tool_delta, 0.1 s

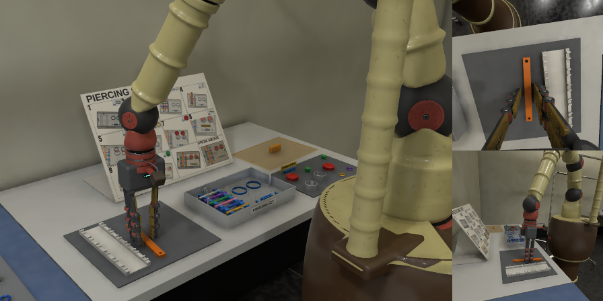R -175 581 942, 0 100 0, -80 0 -60, 30. Base. Camera 605, 1 37 93, 100 -2 0

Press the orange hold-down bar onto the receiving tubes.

R500500502500500500470
